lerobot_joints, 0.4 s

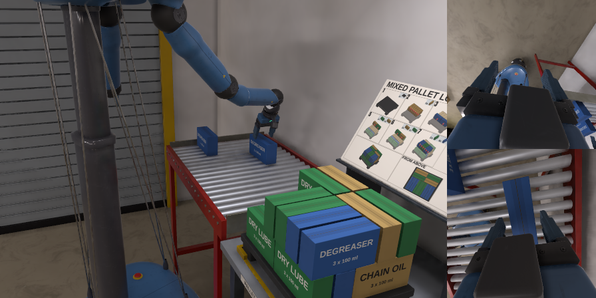R joints -2 38 43 24 -73 -74, 673 -107 119, 14 40 -91, 94 -34 0, 76. L joints 69 21 89 0 -109 1, 252 658 192, 0 0 -100, 94 -34 0, 94. Torso joints 827. Base. Camera -655 -1289 687, 63 70 -34, 74 -67 1
{"right_j1.pos": -2.0, "right_j2.pos": 38.3, "right_j3.pos": 42.5, "right_j4.pos": 24.3, "right_j5.pos": -72.6, "right_j6.pos": -74.1, "right_grip.pos": 81, "left_j1.pos": 68.8, "left_j2.pos": 20.6, "left_j3.pos": 88.8, "left_j4.pos": -0.1, "left_j5.pos": -109.5, "left_j6.pos": 1.2, "left_grip.pos": 100, "t1.pos": 827.0, "forward.pos": 0.0, "left.pos": 0.0, "turn_left.pos": 0.0}

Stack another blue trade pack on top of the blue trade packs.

{"right_j1.pos": -2.0, "right_j2.pos": 41.0, "right_j3.pos": 33.1, "right_j4.pos": 25.2, "right_j5.pos": -66.4, "right_j6.pos": -77.1, "right_grip.pos": 81, "left_j1.pos": 68.8, "left_j2.pos": 20.7, "left_j3.pos": 88.8, "left_j4.pos": -0.1, "left_j5.pos": -109.4, "left_j6.pos": 1.2, "left_grip.pos": 100, "t1.pos": 827.1, "forward.pos": -0.2, "left.pos": -0.1, "turn_left.pos": 0.0}
